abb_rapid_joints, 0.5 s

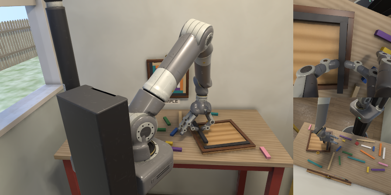R joints 16 43 26 103 -42 58 -129, 564 32 900, -16 -5 -99, -74 67 8, 12, tips 0 -20 158, 30 106 171, 0 15 160, -30 106 171. Torso joints 804. Base. Camera -383 -481 1573, 66 63 -40, 67 -74 -6
MoveAbsJ [15.5,43.1,26.1,102.7,-41.5,58.4,-129.4], vmax, fine, tool0;
g_MoveTo 11.9;
Set_thumb [0.0,-19.7,158.3];
Set_index [30.3,106.4,170.6];
Set_middle [0.0,15.5,160.1];
Set_ring [-30.3,106.4,170.6];
Set_torso [804.4];
Set_base [0.0,0.0,0.0];

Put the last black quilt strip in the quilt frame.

MoveAbsJ [14.1,44.5,25.1,102.0,-42.4,58.5,-128.2], vmax, fine, tool0;
g_MoveTo 0.0;
Set_thumb [0.0,-16.9,157.0];
Set_index [30.3,106.3,170.7];
Set_middle [0.0,11.6,158.0];
Set_ring [-30.3,106.3,170.7];
Set_base [0.3,0.0,0.0];
